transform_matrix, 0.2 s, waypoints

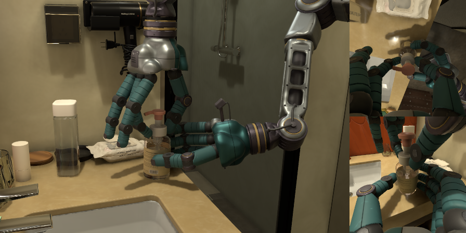R 818 150 65, 89 41 -18, 42 -91 0, 64, tips 0 -48 231, 37 44 234, 0 44 234, -37 44 234. L 828 157 140, 1 0 -100, -50 -86 -1, 39, tips 0 35 231, 37 -124 233, 0 -32 234, -37 -124 232. Camera 401 1000 424, 40 -88 -26, -91 -42 2
right matrix: 0.164 0.421 0.892 0.818 0.075 -0.907 0.414 0.150 0.984 -0.001 -0.181 0.065; gripper: 0.064; thumb: 0.000 -0.048 0.231; index: 0.037 0.044 0.234; middle: 0.000 0.044 0.234; ring: -0.037 0.044 0.234
left matrix: 0.864 -0.503 0.013 0.828 -0.503 -0.864 0.001 0.157 0.011 -0.007 -1.000 0.140; gripper: 0.039; thumb: 0.000 0.035 0.231; index: 0.037 -0.124 0.233; middle: 0.000 -0.032 0.234; ring: -0.037 -0.124 0.232

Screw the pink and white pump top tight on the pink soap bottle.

right matrix: 0.163 0.432 0.887 0.819 0.075 -0.902 0.425 0.151 0.984 -0.003 -0.179 0.065; gripper: 0.049; thumb: 0.000 -0.027 0.226; index: 0.037 0.034 0.232; middle: 0.000 0.033 0.232; ring: -0.037 0.032 0.232
left matrix: 0.858 -0.514 0.011 0.827 -0.514 -0.858 -0.003 0.157 0.011 -0.003 -1.000 0.140; gripper: 0.027
